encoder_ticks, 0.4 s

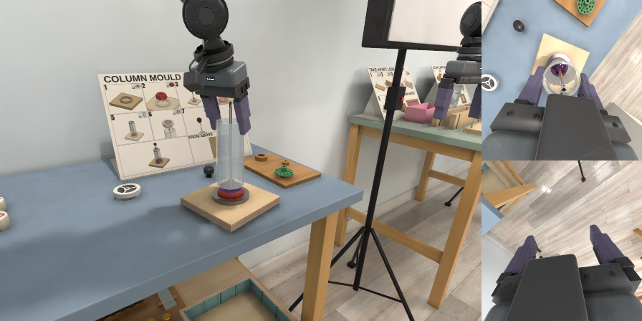R joints -30 8 -19 115 28 -84 -8, 238 -196 189, 0 0 -100, 0 -100 0, 94. L joints 10 82 -80 112 -5 -16 50, 220 375 187, 25 -23 -94, -68 -73 0, 59. Torso joints 786. Base. Camera -340 463 320, 92 -18 -35, -19 -98 1
1712,2136,1837,3362,2368,1087,1956,94,2161,2980,1138,3323,1989,1861,2619,59,786,0,0,2048

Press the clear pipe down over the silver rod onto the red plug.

1712,2136,1837,3362,2368,1087,1956,94,2159,2972,1138,3312,1991,1863,2617,49,786,0,0,2048
